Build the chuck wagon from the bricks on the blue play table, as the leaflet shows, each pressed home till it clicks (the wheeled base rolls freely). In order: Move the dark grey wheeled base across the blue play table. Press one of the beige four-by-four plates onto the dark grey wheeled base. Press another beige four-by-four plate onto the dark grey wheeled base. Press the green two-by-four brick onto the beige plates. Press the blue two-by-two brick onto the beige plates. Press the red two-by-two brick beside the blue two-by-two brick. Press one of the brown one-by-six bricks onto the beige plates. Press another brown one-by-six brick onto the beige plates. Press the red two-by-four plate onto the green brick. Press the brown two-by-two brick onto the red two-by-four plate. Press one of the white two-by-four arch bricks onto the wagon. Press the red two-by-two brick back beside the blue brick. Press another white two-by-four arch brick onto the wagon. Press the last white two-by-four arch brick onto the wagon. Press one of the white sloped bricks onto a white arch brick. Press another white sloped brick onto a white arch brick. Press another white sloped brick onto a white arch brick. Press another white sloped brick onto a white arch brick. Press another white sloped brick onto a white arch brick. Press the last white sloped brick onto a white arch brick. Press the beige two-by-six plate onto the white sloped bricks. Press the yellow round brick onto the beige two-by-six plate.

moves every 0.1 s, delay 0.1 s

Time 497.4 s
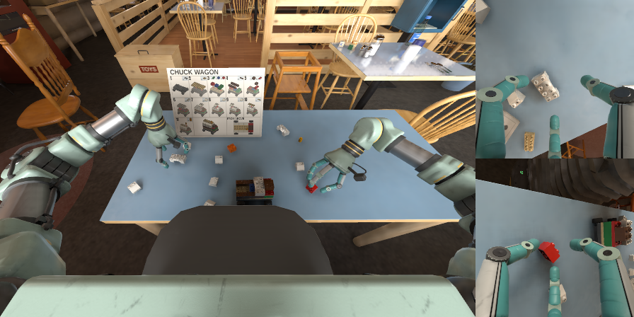C552 R571628324449580469420470552056t500464647i531518646m469518647e631577278 L434623354500600499484499401092t500554646i546473647m453473647e387577302 E500552

R499499499512500481500
R499500498512500480500
R499501499513500480500
R499502498513500480500
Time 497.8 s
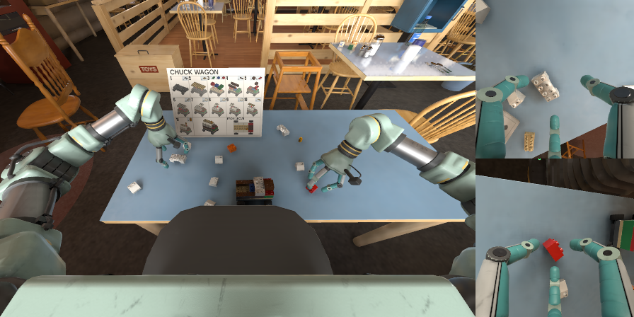C552 R572629324467592480415481549056t500464647i531518646m469518647e632575278 L434623354500600499484499401092t500554646i546473647m453473647e387577302 E500552

R498502499512500481500
R498502499512500482500
R498502500511500484500
R499501499509500486500
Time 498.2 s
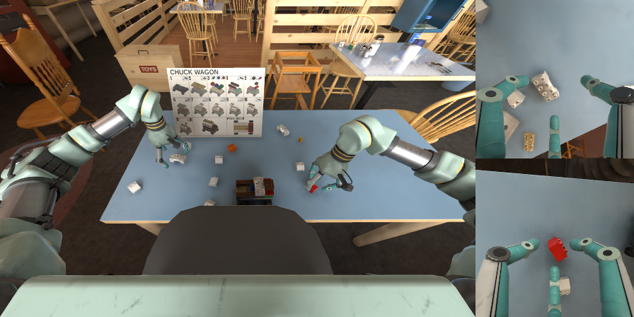C552 R572630324487599492412492547056t500464647i531518646m469518647e631574280 L434623354500600499484499401092t500554646i546473647m453473647e387577302 E500552

R499501499507500489500
R501500500
R504499502
R506497503
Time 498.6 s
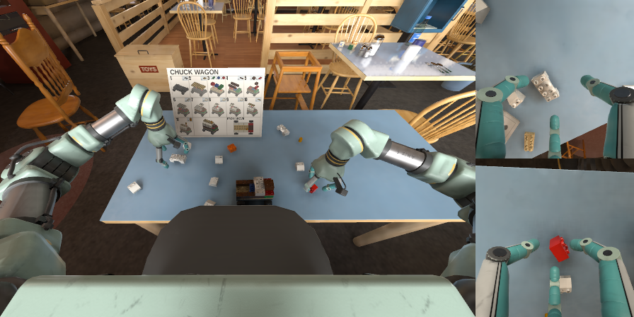C552 R572631325499600500412499547056t500464647i531518646m469518647e630573283 L434623354500600499484499401092t500554646i546473647m453473647e388577302 E500552

R507496503
R508495503
R508494504
R509494504
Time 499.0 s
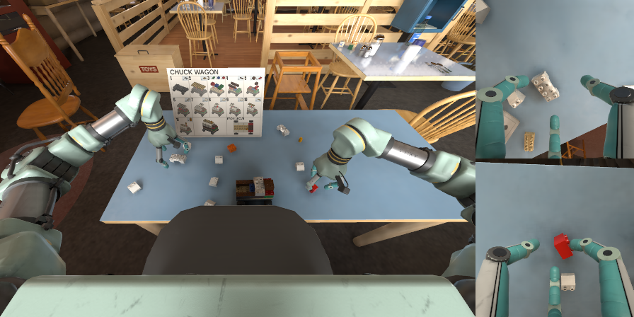C552 R574630326499600500412499547056t500464647i531518646m469518647e630572282 L434623354500600499484499401092t500554646i546473647m453473647e387577302 E500552

R509495505
R509496505
R509497505
R508498505
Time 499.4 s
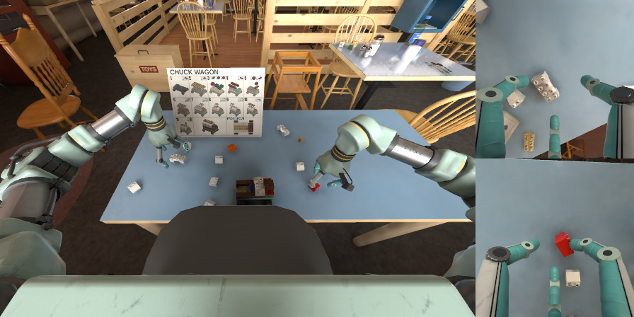C552 R577629328499600500412499547056t500464647i531518646m469518647e631571282 L434623354500600499484499401092t500554646i546473647m453473647e387577302 E500552

R507499504
hold
hold
R501498500
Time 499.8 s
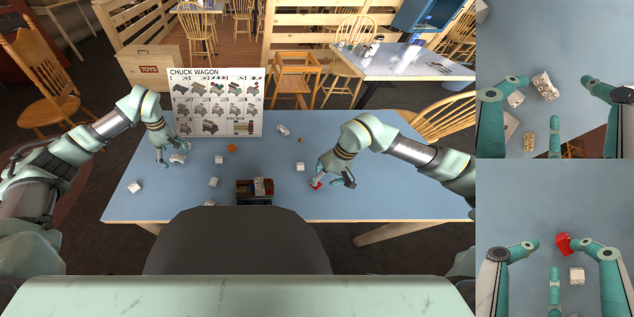C552 R579629329499600500412499547056t500464647i531518646m469518647e632571281 L434623354500600499484499401092t500554646i546473647m453473647e387577302 E500552

hold
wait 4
R497499498
R495500496
R491500494500500499500
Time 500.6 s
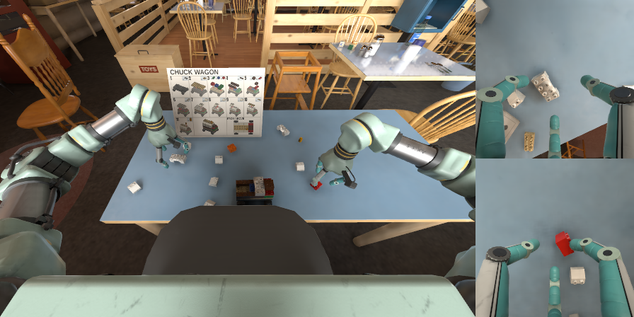C552 R579629329499600500412499547056t500464647i531518646m469518647e632571281 L434623354500600499484499401092t500554646i546473647m453473647e387577302 E500552

R487500492
R484500491
R483501490
R485505491
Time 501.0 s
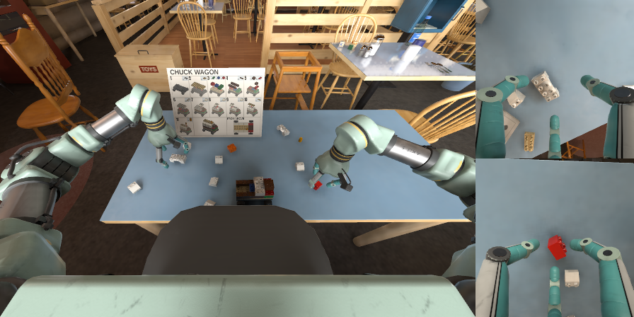C552 R575629327500600500412500547056t500464647i531518646m469518647e631571282 L434623354500600499484499401092t500554646i546473647m453473647e387577302 E500552

R489509493500501500500
R494511495
R497510497
hold
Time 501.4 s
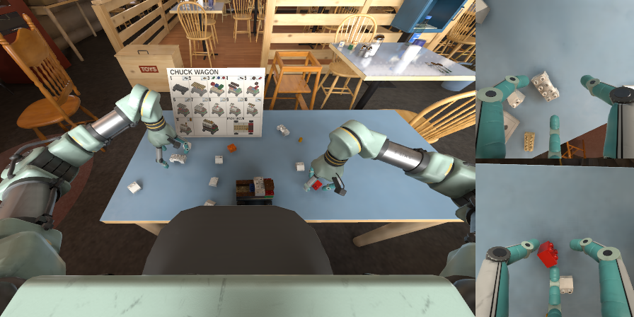C552 R572632325500600500412500548056t500464647i531518646m469518647e629574283 L434623354500600499484499401092t500554646i546473647m453473647e388577302 E500552

hold
R500500499
hold
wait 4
R501499499
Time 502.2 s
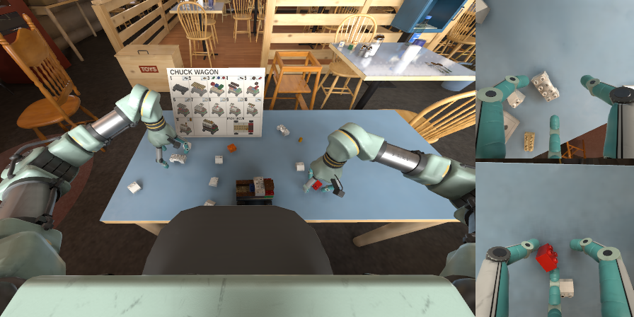C552 R572633325500600500412500548056t500464647i531518646m469518647e629575283 L434623354500600499484499401092t500554646i546473647m453473647e387577302 E500552

hold
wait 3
Rt500509500i493496500m508496500
Rt500513500i490494500m511494500
Rt500513500i490494501m511494500
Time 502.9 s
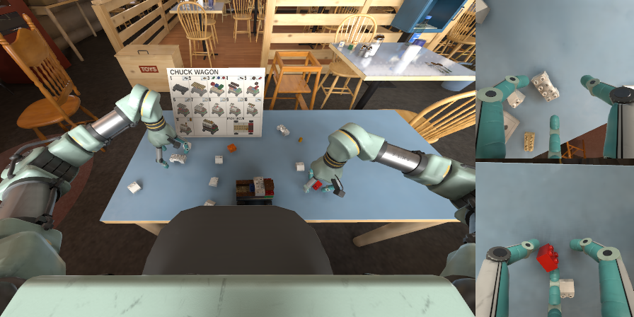C552 R572633325500600500412500548052t500466647i530517646m470517647e629575283 L434623354500600499484499401092t500554646i546473647m453473647e387577302 E500552

Rt500506499i491495500m505497499
Rt500500499i495497500m500499499
Rt500504499i498499499m504497499
Rt500508498i496497497m508494497
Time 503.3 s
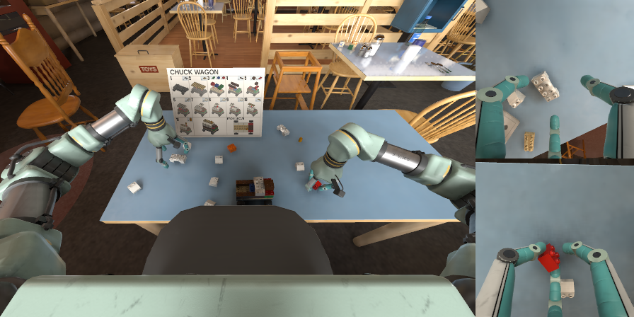C552 R572633325500600500412500548033t500475647i518511647m478514647e629575283 L434623354500600499484499401092t500554646i546473647m453473647e387577302 E500552

Rt500510497i494496496m511493496
Rt500508497m510492496
Rm509490496
Ri499500500m507489496
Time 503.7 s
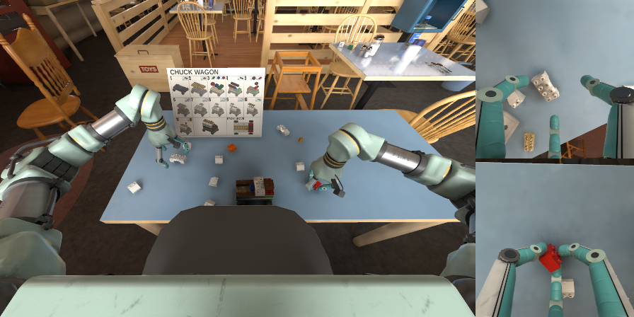C552 R572633325500600500412500548026t500477647i513507643m481516647e629575283 L434623354500600499484499401092t500554646i546473647m453473647e387577302 E500552

hold
hold
R500497500498500502500
R500496500496500505500
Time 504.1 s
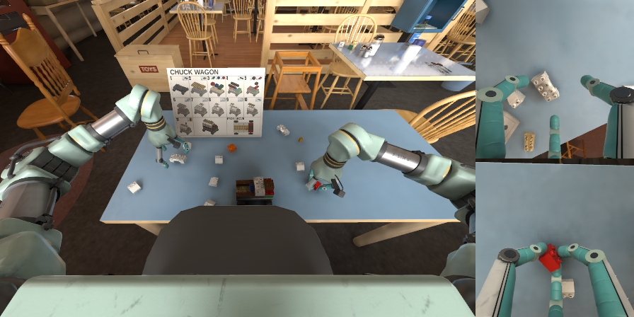C552 R572633325500600500412500548025t500477647i512507643m481515647e629575283 L434623354500600499484499401092t500554646i546473647m453473647e387577302 E500552

R501493500493500508500
R502491500491500512500
R503491500489500515500m506488496
R503492500488500517500
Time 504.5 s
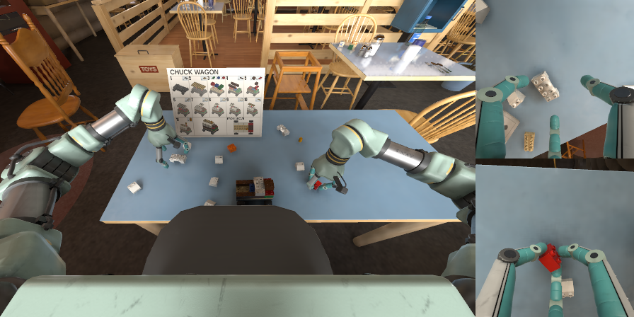C552 R572632325493600494412497548025t500477647i512507643m481515647e630574282 L434623354500600499484499401092t500554646i546473647m453473647e387577302 E500552

R503494501487500518500
R503495502487500519500
R503497502487500519500
R503497502487500519500
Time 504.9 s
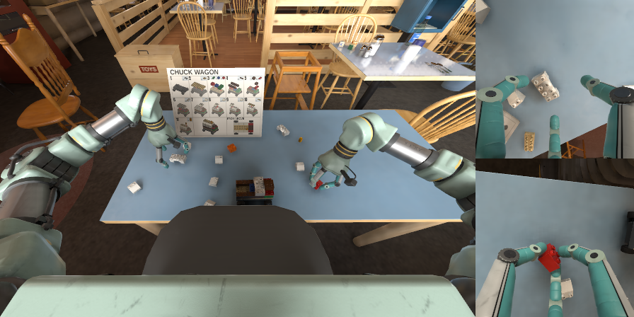C552 R573630325475595480414487549026t500477647i512507643m480514647e631575280 L434623354500600499484499401092t500554646i546473647m453473647e387577302 E500552

R502498502487500519500
R502498502487500519500
R502500502487500519500
R503502502486500518500
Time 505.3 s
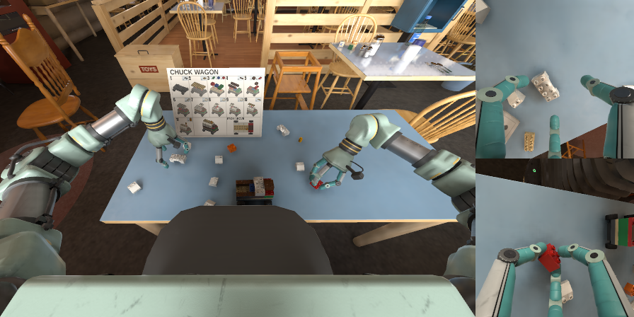C552 R573629326456584467417477552026t500477647i512507643m480514647e630576281 L434623354500600499484499401092t500554646i546473647m453473647e387577302 E500552

R503503502486500518500
R502504501486500518500
R502503501487501518500
R501503501489501516500
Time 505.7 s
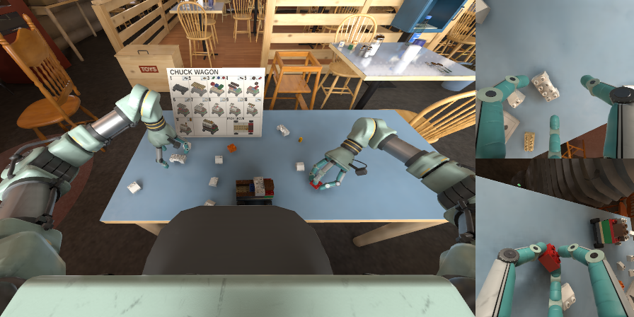C552 R574630326441567456423469556026t500477647i512507643m480514647e627579284 L434623354500600499484499401092t500554646i546473647m453473647e387577302 E500552

R501502501491500513500
R501502500493500510500
Rm505489496
hold
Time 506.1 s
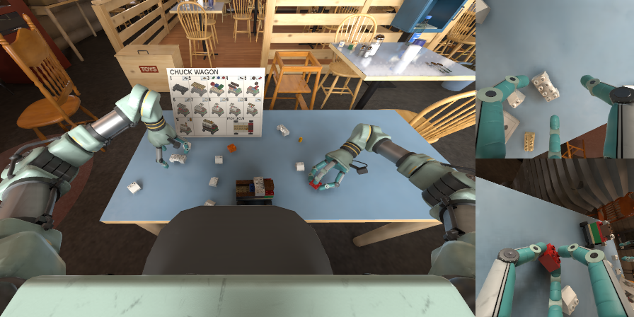C552 R574631326431552449429464560026t500477647i512507643m480514647e623582288 L434623354500600499484499401092t500554646i546473647m453473647e387577302 E500552

R500499499499500501500
hold
hold
hold
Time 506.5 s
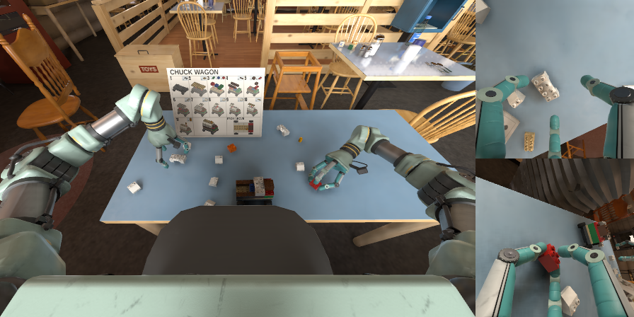C552 R575631326430549448430463561026t500477647i512507643m478513647e622582289 L434623354500600499484499401092t500554646i546473647m453473647e387577302 E500552

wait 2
R499499499m508490496
R499500499
hold
R499501499
R499501499
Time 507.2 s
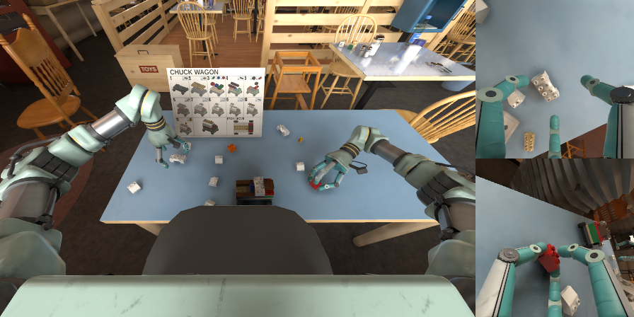C552 R575631327430549448430463561026t500477647i512507643m478513647e622582289 L434623354500600499484499401092t500554646i546473647m453473647e387577302 E500552

R499502499
hold
R499498499
hold
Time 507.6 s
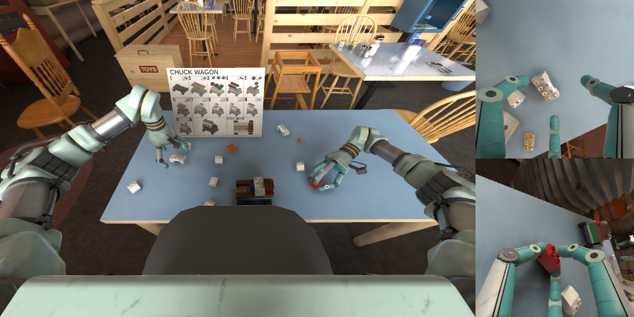C552 R575632327430549448430463561026t500476647i512507643m480513647e622583289 L434623354500600499484499401092t500554646i546473647m453473647e387577302 E500552

hold
hold
hold
hold
